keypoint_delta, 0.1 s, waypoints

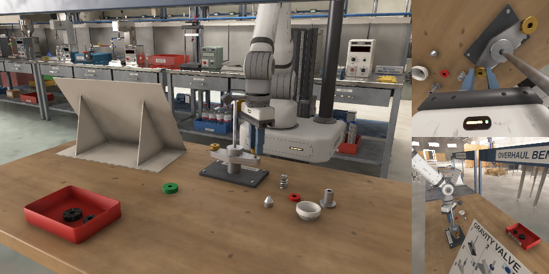R 136 322 877, 0 100 0, -33 0 95, 27. Base. Camera 420, 0 31 95, 100 1 0

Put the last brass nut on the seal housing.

R498502500498500505502500495 B500500500
